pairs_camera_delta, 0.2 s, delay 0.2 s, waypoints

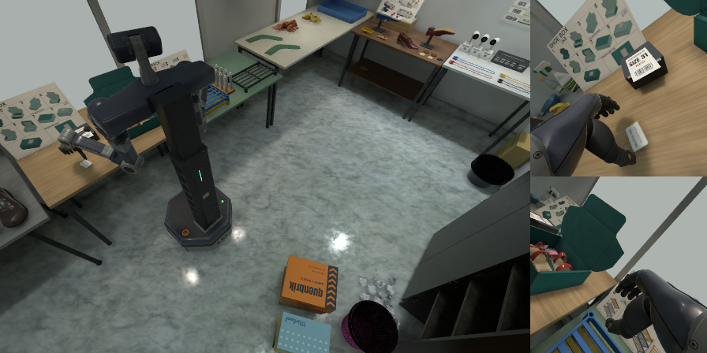R -594 -586 1668, -52 39 76, -81 -51 -30, 50, tips 15 14 124, 21 80 125, 4 79 125, -13 80 121, -27 82 109. L -1061 -129 1399, -6 59 80, 86 44 -26, 85, tips 15 3 124, 21 -97 126, 4 -97 125, -12 -97 122, -27 -94 107. Base. Camera 1976, 5 -59 -80

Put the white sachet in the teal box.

R: position x=+0 y=+0 z=+0 rotation rx=-0.1 ry=+0.3 rz=-0.1 grip=-1 thumb thumb_x=+0 thumb_y=+0 thumb_z=+0 index index_x=-1 index_y=+0 index_z=+0 middle middle_x=+0 middle_y=+0 middle_z=+0 ring ring_x=+0 ring_y=+0 ring_z=+0 little little_x=-1 little_y=+0 little_z=+0 | L: position x=-3 y=+39 z=+49 rotation rx=+0.0 ry=+0.1 rz=+0.1 grip=-1 thumb thumb_x=+0 thumb_y=+0 thumb_z=+0 index index_x=+0 index_y=+0 index_z=+0 middle middle_x=+0 middle_y=+0 middle_z=+0 ring ring_x=+0 ring_y=+1 ring_z=+0 little little_x=-1 little_y=-3 little_z=-2 | base forward=+0 left=-1 turn_left=+0.0
